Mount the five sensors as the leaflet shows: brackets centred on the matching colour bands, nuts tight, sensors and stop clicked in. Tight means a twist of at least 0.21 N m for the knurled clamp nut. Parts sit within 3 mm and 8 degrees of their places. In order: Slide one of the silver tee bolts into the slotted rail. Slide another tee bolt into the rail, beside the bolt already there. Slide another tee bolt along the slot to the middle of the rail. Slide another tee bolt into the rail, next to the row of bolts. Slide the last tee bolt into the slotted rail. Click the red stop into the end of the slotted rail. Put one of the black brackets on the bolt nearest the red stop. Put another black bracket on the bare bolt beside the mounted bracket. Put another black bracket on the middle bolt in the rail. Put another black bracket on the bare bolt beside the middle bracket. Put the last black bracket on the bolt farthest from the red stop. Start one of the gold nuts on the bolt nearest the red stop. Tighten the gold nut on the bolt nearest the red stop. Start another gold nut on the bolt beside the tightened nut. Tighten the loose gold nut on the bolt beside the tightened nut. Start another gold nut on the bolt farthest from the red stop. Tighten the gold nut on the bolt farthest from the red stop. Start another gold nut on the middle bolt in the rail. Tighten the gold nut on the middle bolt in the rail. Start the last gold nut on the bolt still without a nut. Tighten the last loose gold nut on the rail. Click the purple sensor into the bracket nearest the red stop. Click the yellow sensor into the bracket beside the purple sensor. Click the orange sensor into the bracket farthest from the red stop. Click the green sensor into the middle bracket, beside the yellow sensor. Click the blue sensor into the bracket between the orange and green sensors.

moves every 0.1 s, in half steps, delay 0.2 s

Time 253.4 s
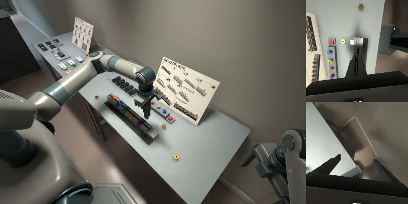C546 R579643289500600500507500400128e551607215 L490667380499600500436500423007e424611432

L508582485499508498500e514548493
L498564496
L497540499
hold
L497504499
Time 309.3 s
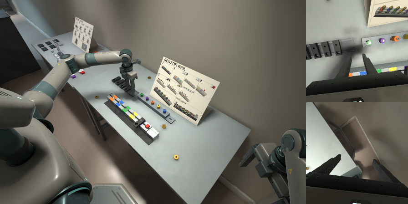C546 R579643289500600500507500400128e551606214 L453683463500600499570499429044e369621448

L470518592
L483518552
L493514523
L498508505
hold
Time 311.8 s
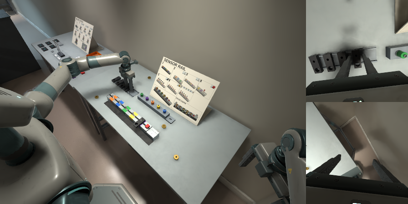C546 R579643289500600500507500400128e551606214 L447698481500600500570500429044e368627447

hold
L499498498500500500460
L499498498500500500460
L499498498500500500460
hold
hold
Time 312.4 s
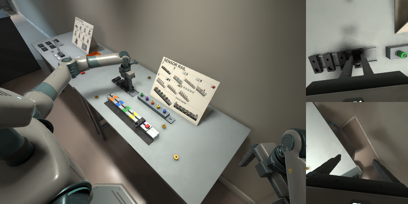C546 R579643289500600500507500400128e551606214 L447698481500600500570500429029e369627447

hold
L497482499
L498462492
L506442462
L512436423
L518442389
L520454369e503482501
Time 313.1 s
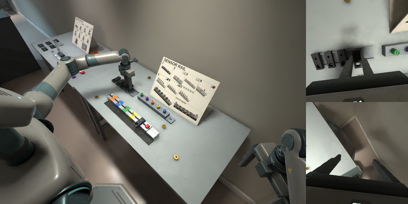C546 R579643289500600500507500400128e551606214 L448690475500600501570500429029e367624448

L523464361e509486500
L523468356e522488500
L523468356e531488501
L523468356
L522464359
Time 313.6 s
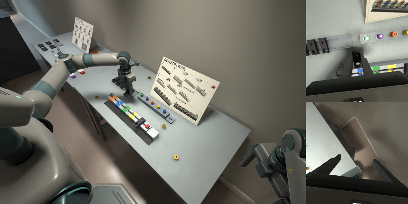C546 R579643289500600500507500400128e551606214 L454681445500600501570501429029e368620448

L523464356
L523468356
L522478364
L516508393
L509536431
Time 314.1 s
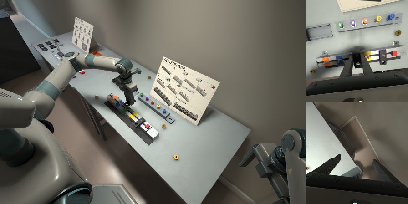C546 R579643289500600500507500400128e551607214 L459674414500600501570501429029e382617447

L503544465
L498530487
L497514495
hold
hold
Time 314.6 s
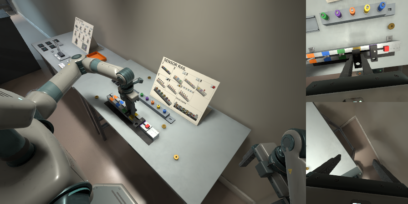C546 R579643289500600500507500400128e551607214 L460681405500600500570500429029e387621446

hold
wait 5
L496498502
hold
hold
hold
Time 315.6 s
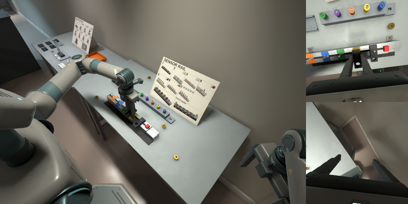C546 R579643289500600500507500400128e551607214 L461681405500600500570500429029e387621446

hold
L498500501
L496502502
L496504502
L496506502
L497510499
L497512499
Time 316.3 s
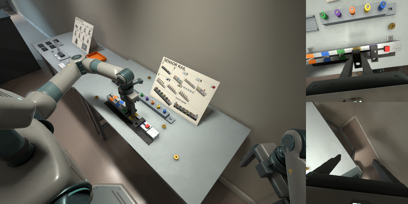C546 R579643289500600500507500400128e551607214 L460682405500600500570500429029e386622446

L497512499
L497498499
hold
hold
hold
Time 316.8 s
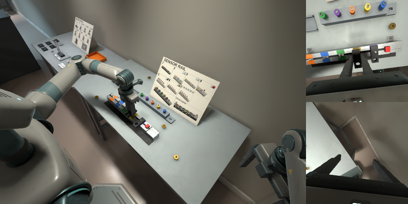C546 R579643289500600500507500400128e551607214 L460682405500600500570500429029e386622446

hold
hold
L496500500
L496502500
hold
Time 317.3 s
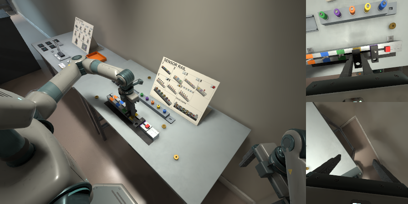C546 R579643289500600500507500400128e551607214 L461683405500600500570500429029e386622446

L498502501
L498500501
hold
hold
L497492499
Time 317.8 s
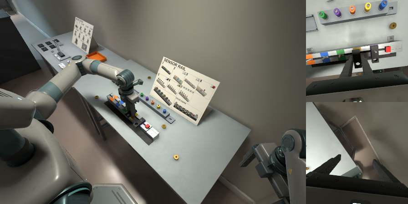C546 R579643289500600500507500400128e551607214 L460683405500600500570500429029e386623446

L497486499
L497486499
hold
hold
hold
hold
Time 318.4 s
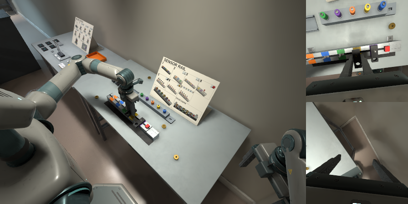C546 R579643289500600500507500400128e551607214 L460681405500600500570500429029e386622446

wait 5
L499502498
L499506498
L497510499
L498512501
L498512501
L497512499
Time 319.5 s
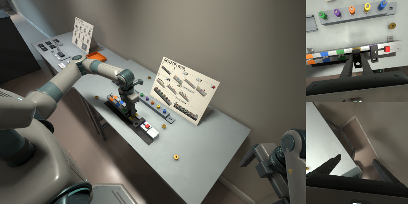C546 R579643289500600500507500400128e551607214 L461683405500600500570500429029e387623446

L497512499
L499512498
L499512498
L499510498
L497510499
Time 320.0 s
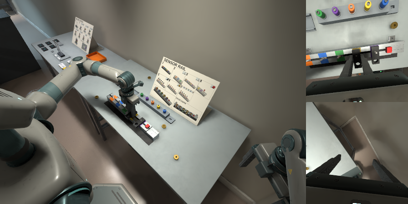C546 R579643289500600500507500400128e551607214 L461686405500600500570500429029e387624446

L497508499
L497508499
L497506499
L497506499
L497506499
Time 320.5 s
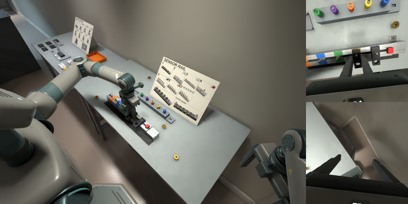C546 R579643289500600500507500400128e551607214 L461688405500600500570500429029e387626446

L498506501
L498508501
L498498501
hold
hold
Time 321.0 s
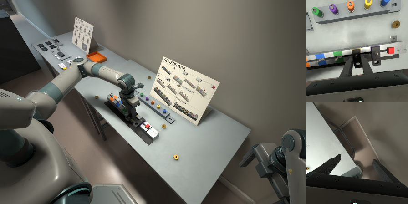C546 R579643289500600500507500400128e551607214 L461689405500600500570500429029e387626446

hold
hold
hold
L497498499500500500515
hold
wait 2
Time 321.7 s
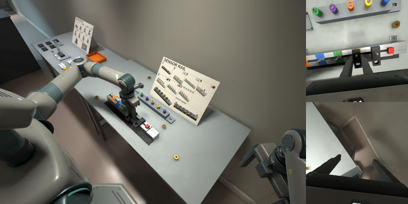C546 R579643289500600500507500400128e551607214 L461689404500600500570500429042e387626446

hold
L498486501
L498466501
L493442519
L482428546
L473442588
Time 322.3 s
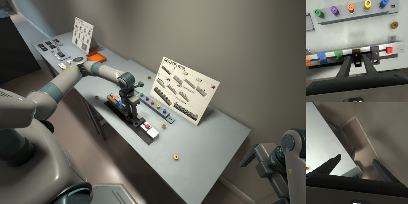C546 R579643289500600500507500400128e551607214 L461684405500600500570500429044e387624446

L461476623
L457504647
L455516657
L457516656e436502501
L456516654
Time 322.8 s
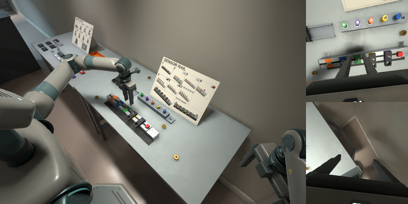C546 R579643289500600500507500400128e551607214 L454679432500600499570500429044e371621448

L456516654
L456516654
L456516654
L456516654
L460516643e511502499
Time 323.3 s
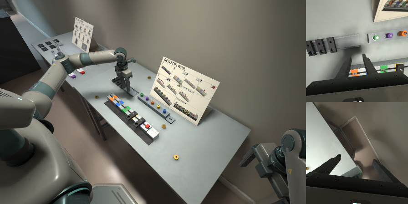C546 R579643289500600500507500400128e551607214 L444682466500600499570499429044e362622447

L464516625e520500500
L474518590e520502500
L486518549e515508499
L497514517e508508498
Le506502499
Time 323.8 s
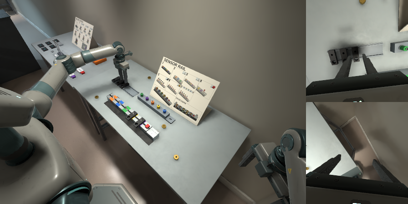C546 R579643289500600500507500400128e551606214 L437687491500600499570499429044e364623447

hold
L499500498502500499500
hold
hold
hold
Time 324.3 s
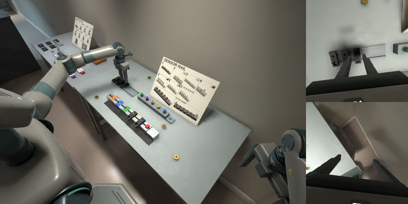C546 R579643289500600500507500400128e551606214 L437688492500600500570500429044e364623447

hold
L499498498
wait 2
L498510496
L498524496500498500500
L496542497
L496550497
L496544497
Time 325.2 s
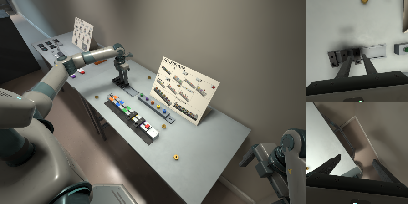C546 R579643289500600500507500400128e551606214 L437691491500600500571500429044e364625447

L497528499
L499512498
hold
hold
L497498499500500500460
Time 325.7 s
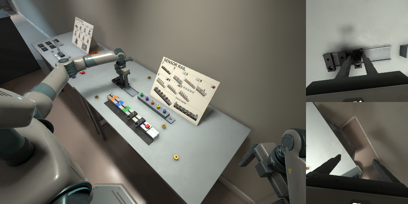C546 R579643289500600500507500400128e551606214 L437698491500600500571500429044e364628447

L497498499500500500460
L497498499500500500460
L499498498500500500490
L499498498500500500490
L499498498500500500490
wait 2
L497498499
hold
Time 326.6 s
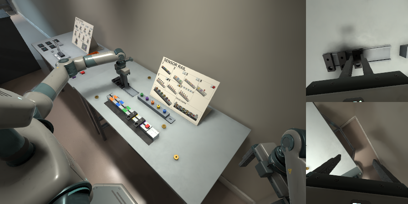C546 R579643289500600500507500400128e551606214 L437698491500600500571500429029e364628447

hold
L499476498
L501456488
L505436451
L512434408e476470500
L517442372
L519450354
L521460344
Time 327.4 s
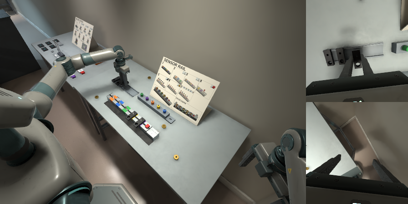C546 R579643289500600500507500400128e551607214 L439688481500600501571501429029e359623447

L521462344
L520462342
L520460342e530482503
L522460341
L522468346
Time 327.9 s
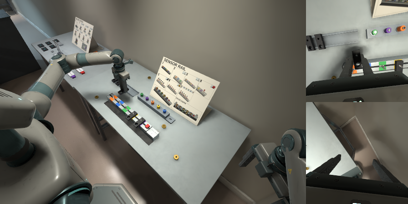C546 R579643289500600500507500400128e551607214 L444679447500600501571501429029e360620447

L515502373
L510534409
L503544450
L501534479
hold
